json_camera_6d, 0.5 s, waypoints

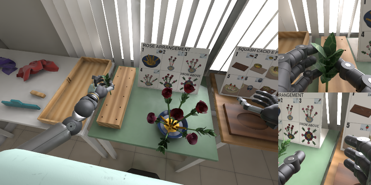R 491 27 585, -19 -50 85, 98 -15 14, 66, tips 0 -43 145, 23 41 146, 0 41 146, -23 41 146. L -185 -61 730, 17 -55 82, 97 22 -6, 27, tips 0 23 144, 23 -18 146, 0 -22 147, -23 -9 147. Base. Camera 739, 0 -60 -80
{"right": {"position": [0.491, 0.027, 0.585], "rotation": [-0.057, -0.855, -0.516, 0.980, -0.148, 0.136], "gripper": 0.066, "thumb": [0.000, -0.043, 0.145], "index": [0.023, 0.041, 0.146], "middle": [0.000, 0.041, 0.146], "ring": [-0.023, 0.041, 0.146]}, "left": {"position": [-0.185, -0.061, 0.730], "rotation": [0.148, -0.805, -0.575, 0.974, 0.219, -0.056], "gripper": 0.027, "thumb": [0.000, 0.023, 0.144], "index": [0.023, -0.018, 0.146], "middle": [0.000, -0.022, 0.147], "ring": [-0.023, -0.009, 0.147]}, "base": [0.000, 0.000, 0.000]}

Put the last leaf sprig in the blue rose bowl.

{"right": {"position": [0.492, 0.027, 0.585], "rotation": [-0.058, -0.855, -0.516, 0.980, -0.148, 0.136], "gripper": 0.067, "thumb": [0.000, -0.042, 0.145], "index": [0.023, 0.042, 0.146], "middle": [0.000, 0.042, 0.146], "ring": [-0.023, 0.040, 0.146]}, "left": {"position": [-0.185, -0.093, 0.689], "rotation": [0.147, -0.804, -0.576, 0.974, 0.219, -0.056], "gripper": 0.013, "thumb": [0.000, 0.020, 0.143], "index": [0.023, -0.016, 0.145], "middle": [0.000, -0.018, 0.146], "ring": [-0.023, -0.006, 0.145]}, "base": [0.000, 0.000, 0.000]}
